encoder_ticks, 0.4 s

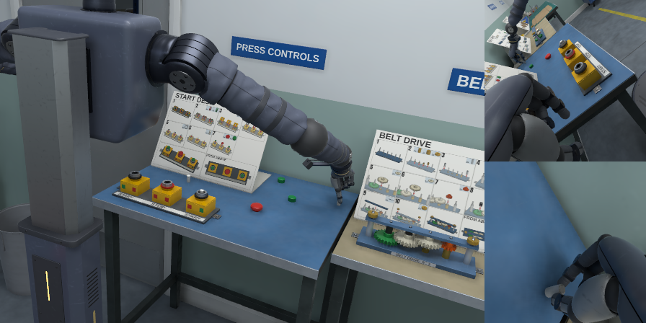R joints 37 53 -52 53 70 -27 -23, 594 -544 29, 5 -25 -97, 98 21 0, 1, tips 15 36 125, 16 59 126, 7 44 66, -10 40 59, -21 40 53. L joints 32 72 -48 86 129 -81 -102, 398 359 171, -5 -26 -97, 16 95 -26, 19, tips 15 -23 125, 15 -70 125, 6 -43 74, -10 -41 66, -22 -39 59. Torso joints 790. Camera -843 -676 700, 88 30 -38, 36 -93 8
2466,2653,1461,2653,2845,1737,1786,1,15,36,125,16,59,126,7,44,66,-10,40,59,-21,40,53,2410,2870,1502,3024,3511,1127,883,19,15,-23,125,15,-70,125,6,-43,74,-10,-41,66,-22,-39,59,790

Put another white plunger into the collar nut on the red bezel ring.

2467,2678,1464,2695,2822,1717,1825,0,16,45,122,17,51,123,7,44,64,-11,41,57,-21,41,53,2410,2870,1502,3024,3511,1127,883,19,15,-23,125,15,-70,125,6,-43,74,-10,-40,65,-21,-39,59,790
